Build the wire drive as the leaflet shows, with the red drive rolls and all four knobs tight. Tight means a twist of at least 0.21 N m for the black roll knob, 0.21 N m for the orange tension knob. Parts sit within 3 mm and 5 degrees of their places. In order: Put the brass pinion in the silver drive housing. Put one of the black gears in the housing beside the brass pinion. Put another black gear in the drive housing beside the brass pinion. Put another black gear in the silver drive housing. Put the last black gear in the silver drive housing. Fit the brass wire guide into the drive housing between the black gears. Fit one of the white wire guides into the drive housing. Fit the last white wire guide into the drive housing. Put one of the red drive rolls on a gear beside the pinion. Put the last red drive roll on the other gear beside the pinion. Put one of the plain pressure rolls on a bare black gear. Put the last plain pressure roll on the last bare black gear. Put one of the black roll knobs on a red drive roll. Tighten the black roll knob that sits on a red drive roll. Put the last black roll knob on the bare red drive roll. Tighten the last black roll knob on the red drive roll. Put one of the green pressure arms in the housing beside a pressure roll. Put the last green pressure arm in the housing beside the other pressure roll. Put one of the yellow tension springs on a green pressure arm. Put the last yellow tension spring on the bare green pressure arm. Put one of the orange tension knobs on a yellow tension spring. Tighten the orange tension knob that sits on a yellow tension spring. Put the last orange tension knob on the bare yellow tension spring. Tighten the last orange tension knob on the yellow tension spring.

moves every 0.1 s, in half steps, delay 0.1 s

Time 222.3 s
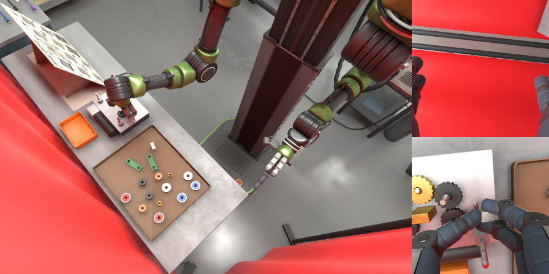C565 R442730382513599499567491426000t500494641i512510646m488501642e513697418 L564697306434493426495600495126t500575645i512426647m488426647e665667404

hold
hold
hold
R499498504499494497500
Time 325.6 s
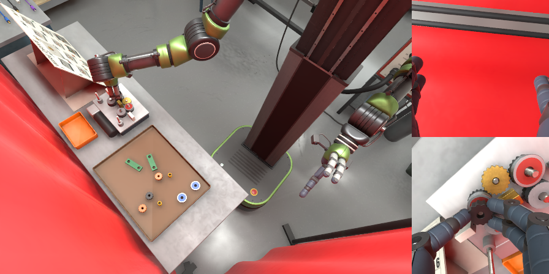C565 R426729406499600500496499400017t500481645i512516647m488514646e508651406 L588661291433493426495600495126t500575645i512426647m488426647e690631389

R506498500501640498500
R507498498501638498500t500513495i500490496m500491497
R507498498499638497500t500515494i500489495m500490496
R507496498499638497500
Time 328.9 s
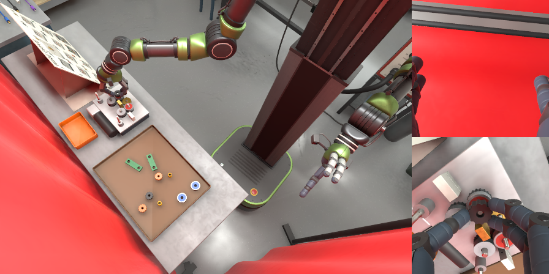C565 R427729406501600500596499529021t500479645i512519647m488516646e528660415 L588661291434493426495600495126t500575645i512426647m488426647e690631389

R500492500499394502500t500496500i500505500m500507500
R499494502499376502500t500496500
R500498500499364502500t500499500i500502500
R498498499499362502500t500501500
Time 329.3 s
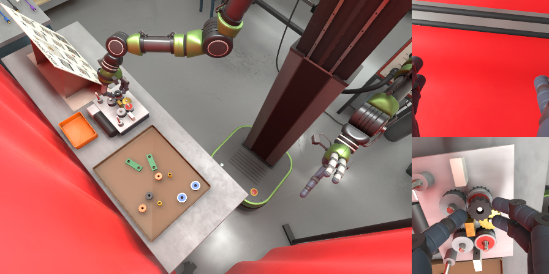C565 R427729405500600501561499579031t500474645i512523647m488522646e521658417 L588661291434493426495600495126t500575645i512426647m488426647e690631389

R500498500498360499500
R500496500498360499500
R502496501499360497500
R504496501501362498500
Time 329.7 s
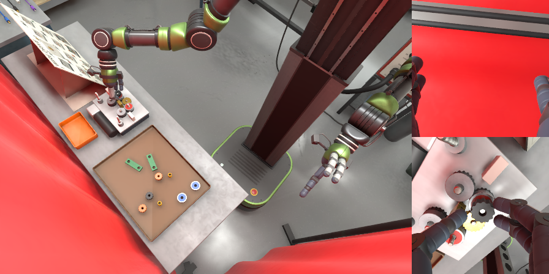C565 R427729405499600500482500598031t500476645i512523647m488523646e506650418 L588661291434493426495600495126t500575645i512426647m488426647e690631389

R504498501501362498500
R504498501501362498500
R504496501503360499500
R504496501503360499500
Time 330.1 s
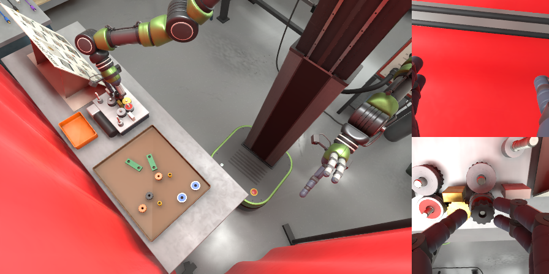C565 R427729406499600499416500554031t500476645i512523647m488523646e492640415 L588661291434493426495600495126t500575645i512426647m488426647e690631389

R506496502503360499500
R503496503503362499500
R503496503504362501500
R501496503504360501500
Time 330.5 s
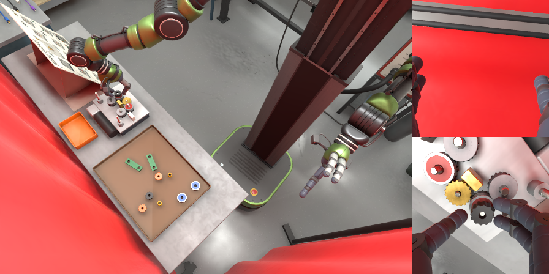C565 R427729406500600498403500475031t500476645i512523647m488523646e489638409 L588661291434493426495600495126t500575645i512426647m488426647e690631389

R503498503504360501500
R501498503504362501500
R501502503503374503500
R501504503503394503500
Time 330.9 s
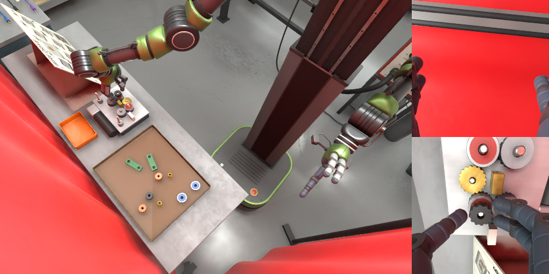C565 R427729406501600499444499417031t500476645i512523647m488523646e497644406 L588661291434493426495600495126t500575645i512426647m488426647e690631389

R501504503503430503500
R501500503
hold
R502500501500498500500
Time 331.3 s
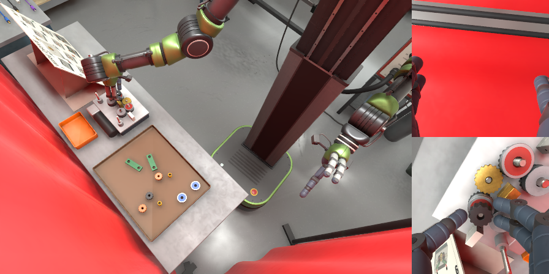C565 R427729406500600500491500400031t500476645i512523647m488523646e507650406 L588661291434493426495600495126t500575645i512426647m488426647e690631389

hold
hold
Rt500504500i500495500m500496500
Rt500505500i500494500
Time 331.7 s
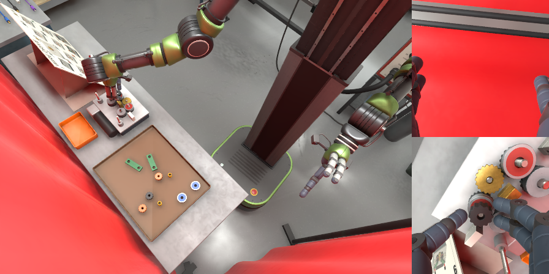C565 R427729406500600500491500400029t500476645i512523647m488523646e506650406 L588661291434493426495600495126t500575645i512426647m488426647e690631389

Rt500505500m500496500
Rt500501500i500494500m500496500
Rt500499500i500494500m500496500
Ri500494500m500499500
Rt500511496i500493497m500494498
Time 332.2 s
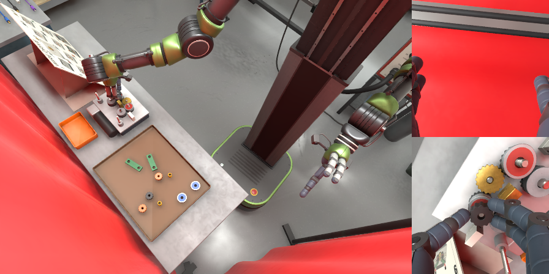C565 R427729406500600500491500400022t500478646i512516647m488518647e507650406 L588661291434493426495600495126t500575645i512426647m488426647e690631389

R502498501t500522491i500487494m500487495
R502498501500506500500t500523490i500486493m500486494
R500496500499536502500t500519492i500487494m500487495
R501496498499572502500t500521491i500485494m500484494
R501496498500608500500t500523490i500484493m500482493
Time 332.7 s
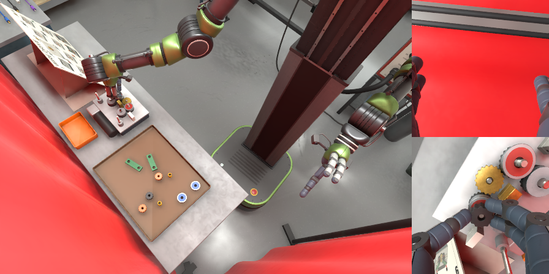C565 R427730406500600500480500402017t500482644i512514646m488517646e504648406 L588661291434493426495600495126t500575645i512426647m488426647e690631389

R501496498500628500500t500525488i500482492m500480492
R500496500501640498500
R500496500501644498500
R502494501501644498500
